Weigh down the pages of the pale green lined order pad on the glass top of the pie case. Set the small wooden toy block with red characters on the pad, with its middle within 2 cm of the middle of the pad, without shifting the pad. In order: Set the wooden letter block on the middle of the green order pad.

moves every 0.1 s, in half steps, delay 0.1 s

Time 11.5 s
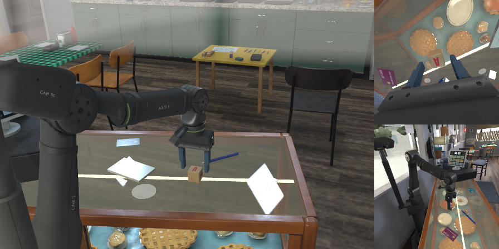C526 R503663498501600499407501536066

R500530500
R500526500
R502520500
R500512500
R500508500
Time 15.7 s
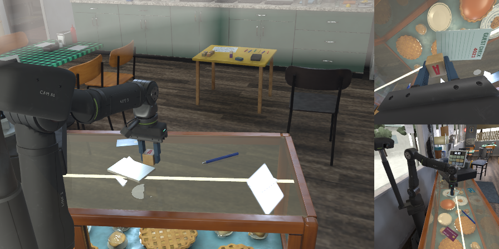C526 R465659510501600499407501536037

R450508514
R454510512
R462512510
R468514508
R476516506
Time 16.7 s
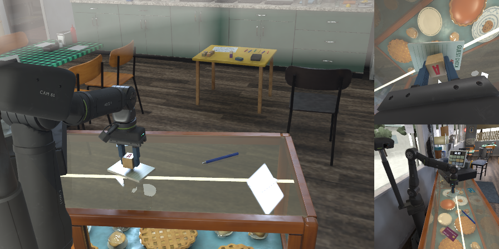C526 R451664514501600500407501536037

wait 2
R500500500
R500502500
R500506500
R500508500
R500506500
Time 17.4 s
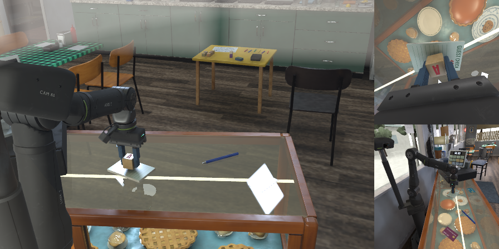C526 R451666514501600500407501536037

R500506498
R500506498
R500504500
R500502502
R500502502
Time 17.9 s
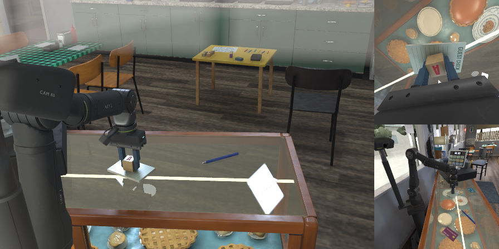C526 R451667514501600499407501536037

R500502500
R500504500
R500500500
hold
hold
hold
hold
hold
R500500500500500500529
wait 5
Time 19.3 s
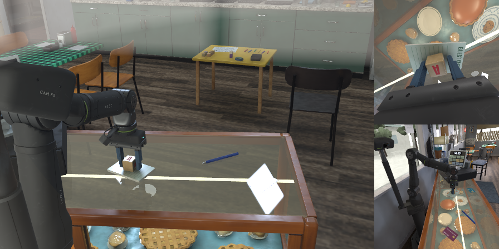C526 R451667514501600500407501536066

hold
hold
R500496500
R500488500500500500505
R500478498
R500468498500500500511
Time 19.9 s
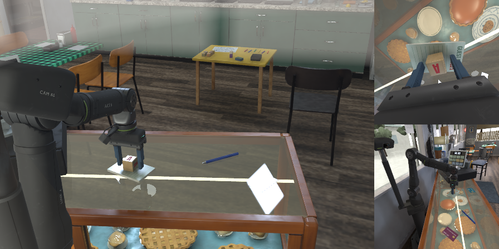C526 R451664514501600500407501536077

R500456496
R498448496500500500505
R496440492
R496436490500500500506
R496432484
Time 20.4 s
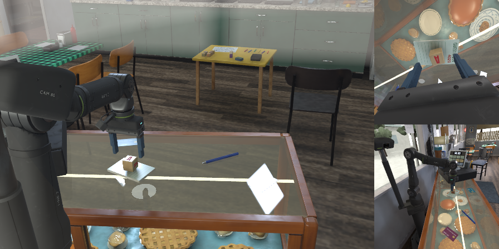C526 R450651512501600500407501536088

R494432478500500500505
R492432472
R490438472500500500506
R490446472
R490452472498500502505
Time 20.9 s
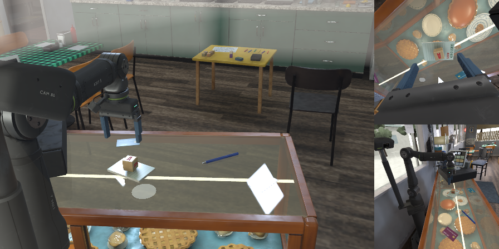C526 R448633505501600500407501536104

R492462476
R494468480500500500506
R496476486
R498484492
hold
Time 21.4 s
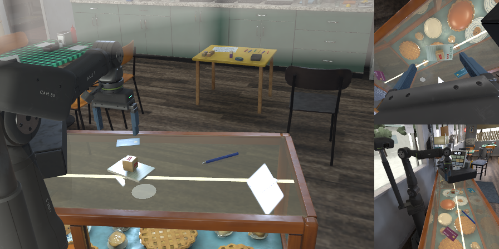C526 R447626501501600500407501536110

hold
hold
hold
hold
hold
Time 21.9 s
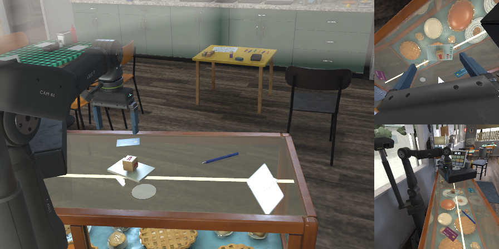C526 R447626501501600500407501536110

hold
hold
hold
hold
hold
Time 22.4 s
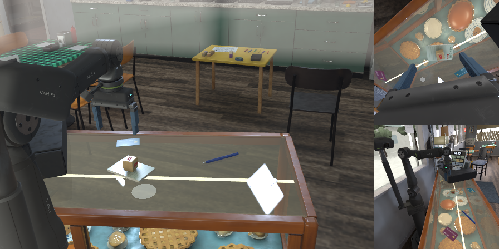C526 R447626501501600500407501536110

done
